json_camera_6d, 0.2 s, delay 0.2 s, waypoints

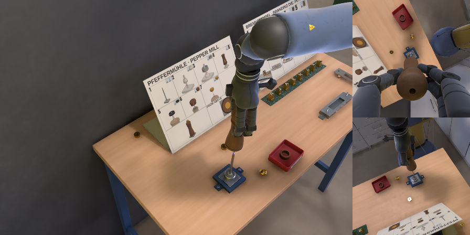R 181 19 998, 1 69 73, 12 72 -68, 29, tips 0 -28 176, 15 24 178, -15 24 178. Base. Camera 1034, -1 -68 -73
{"arm": {"position": [0.181, 0.019, 0.998], "rotation": [0.992, -0.096, 0.077, 0.122, 0.720, -0.683], "gripper": 0.029, "thumb": [0.000, -0.028, 0.176], "index": [0.015, 0.024, 0.178], "middle": [-0.015, 0.024, 0.178]}, "base": [0.000, 0.000, 0.000]}

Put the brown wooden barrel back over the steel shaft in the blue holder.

{"arm": {"position": [0.182, 0.044, 1.024], "rotation": [0.992, -0.100, 0.077, 0.126, 0.725, -0.677], "gripper": 0.015, "thumb": [0.000, -0.009, 0.169], "index": [0.015, 0.009, 0.173], "middle": [-0.015, 0.009, 0.173]}, "base": [0.000, 0.000, 0.000]}
